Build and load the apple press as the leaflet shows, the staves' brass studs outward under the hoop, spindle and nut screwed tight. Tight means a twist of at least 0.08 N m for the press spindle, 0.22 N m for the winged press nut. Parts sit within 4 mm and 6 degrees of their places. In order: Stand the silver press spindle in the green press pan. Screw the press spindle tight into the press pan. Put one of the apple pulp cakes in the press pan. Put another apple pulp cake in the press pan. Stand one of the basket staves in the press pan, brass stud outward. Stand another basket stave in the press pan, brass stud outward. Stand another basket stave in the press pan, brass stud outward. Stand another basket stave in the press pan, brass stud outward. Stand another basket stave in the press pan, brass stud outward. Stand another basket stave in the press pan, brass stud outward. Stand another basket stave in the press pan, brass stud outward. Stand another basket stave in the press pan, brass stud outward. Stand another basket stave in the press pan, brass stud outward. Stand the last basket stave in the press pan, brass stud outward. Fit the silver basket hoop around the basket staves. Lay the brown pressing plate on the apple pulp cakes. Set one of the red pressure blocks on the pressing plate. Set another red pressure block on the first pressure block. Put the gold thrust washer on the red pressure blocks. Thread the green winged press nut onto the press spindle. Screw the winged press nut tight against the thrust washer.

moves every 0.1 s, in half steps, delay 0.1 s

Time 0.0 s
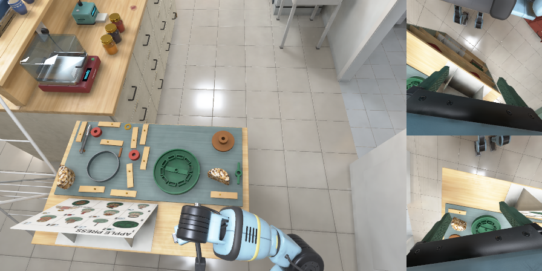C562 R488690265499600500406500465110e554672248 L405680212501600500406501465110e344662181

hold
R500494500 L500494500
R501478499e500478494 L501478499e503482500
R500458497501500501500e500460492 L502460496501500501500e504464496
R500448497e499454493 L502450496e505454493
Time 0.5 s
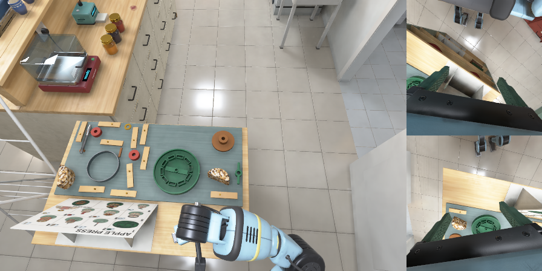C562 R488685265499600501406499465110e554667247 L405675212501600501407501465110e345658181

R501452499e496456496 L500452500e505456493
R499462501e499458496 L500460503e502460493
R498478504e500466497 L498478504499500499500e496470496
R498496504499500499500
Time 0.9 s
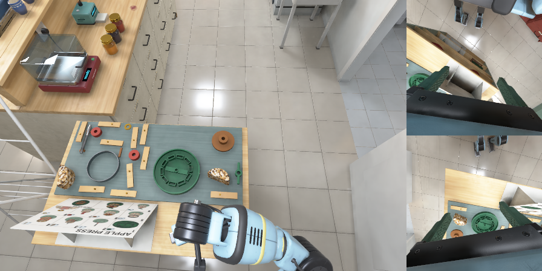C562 R488676265499600501406499465110e553659246 L405666212501600500406501465110e346649179

L497502503
hold
hold
hold
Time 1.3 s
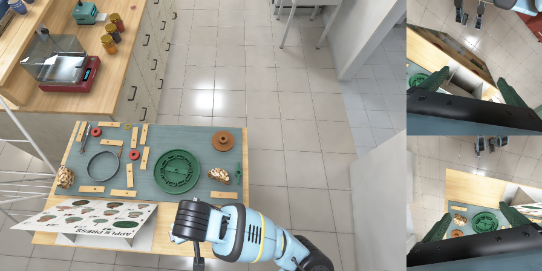C562 R488677265499600500406500465110e553659246 L405667212501600500406501465110e345649179

hold
B499499501
B499497503
B498495505
L503500500 B497493506
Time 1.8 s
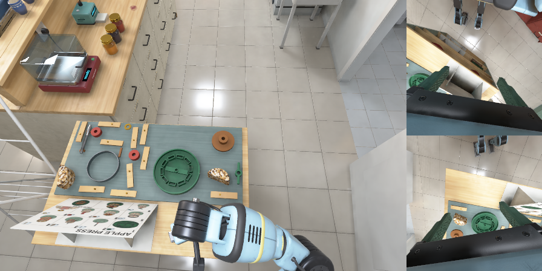C562 R488677265500600500407500464110e554658247 L405667212501600500407501464110e346649178

B495491507
B495489509
B494487511
B493485513
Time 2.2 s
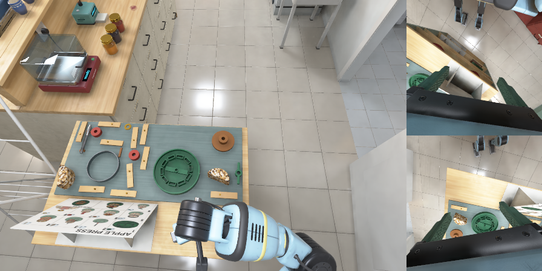C562 R490677266500600500408500461110e556658249 L409667209501600500408501461110e350649175

B492484514
B492482516
B491480517
B490478519
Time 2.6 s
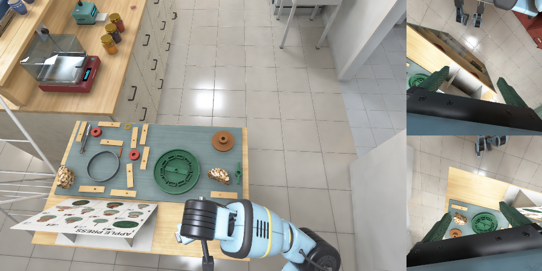C562 R492676266500600500409500458110e559658252 L414667207501600500409501458110e358649169

B490477520
B489475522
B488474523
B487472524
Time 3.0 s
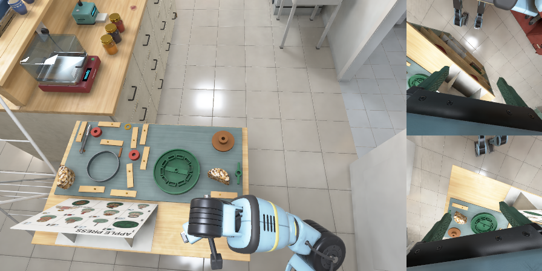C562 R496677267500600500412500452110e564658258 L421667203501600500412501452110e368649161

B487471525
B486469526
B486468527
B485467529
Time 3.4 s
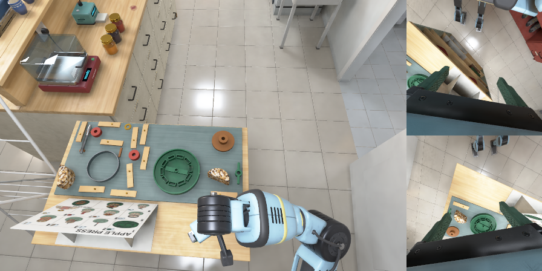C562 R501677269499600500417500445110e569658265 L432667198501600501417501444110e381649153

B485466530
B484465531
B484464531
B484462532
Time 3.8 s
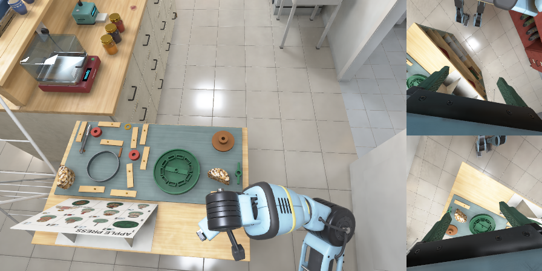C562 R505677271499600500422500438110e574658274 L442667195501600501422501438110e398649145

B483461533
B483461533
B483461534
B483460535
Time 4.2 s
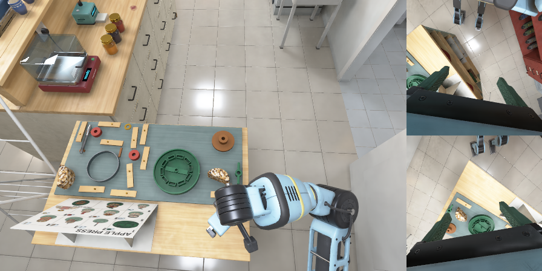C562 R511677274499600500428500430110e579658284 L456667192501600501428501430110e416649138

B482460535
B482460535
B482459535
B482459535
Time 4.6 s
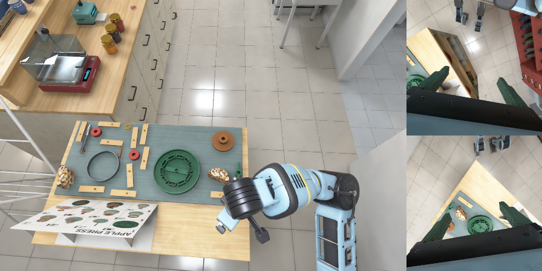C562 R516676278499600500436500423110e582658295 L470667190501600501436501423110e437649132

B482459535
B482458536
B482458536
B482459535
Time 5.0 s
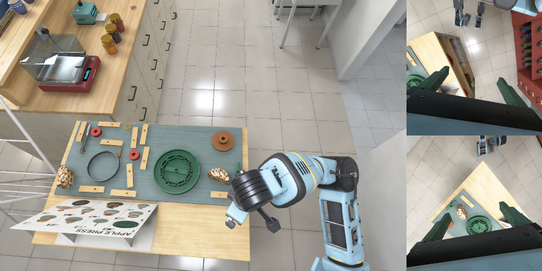C562 R520676282499600500445500417110e585658306 L484667190501600501445501417110e458649129

B482460535
B482460535
B483460534
B483461533
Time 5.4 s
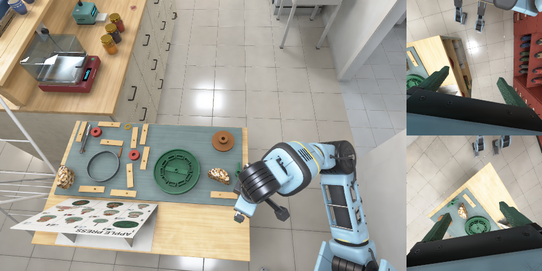C562 R525676287499600500454500411110e586658318 L499667192501600501454501411110e479649128

B483462533
B483462533
B484463532
B484464531
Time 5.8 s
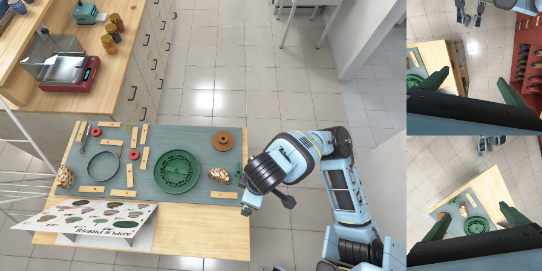C562 R529676292499600500464500407110e586658329 L514667195500600501464501407110e498649129

B484465530
B485466529
B486468528
B486469527
